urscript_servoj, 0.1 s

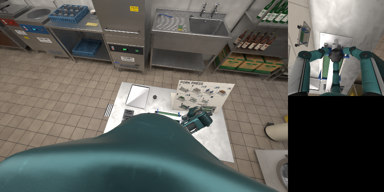R joints 53 8 108 21 -82 151, 348 -286 143, 0 2 -100, -94 35 0, 45, tips 0 -31 152, 27 16 152, -26 15 152. Torso joints 838. Base. Camera 94 11 865, 47 8 -88, 17 -99 0
servoj([0.9227, 0.1417, 1.8878, 0.3664, -1.4319, 2.6411])
rq_move(178)
set_thumb([0.000, -0.031, 0.152])
set_index([0.027, 0.016, 0.152])
set_middle([-0.026, 0.015, 0.152])
set_torso([0.838])
set_base([0.000, 0.000, 0.0000])

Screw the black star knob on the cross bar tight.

servoj([0.9577, 0.1725, 1.8455, 0.5025, -1.5212, 2.4221])
rq_move(177)
set_index([0.026, 0.015, 0.152])
set_base([0.000, 0.000, 0.0003])
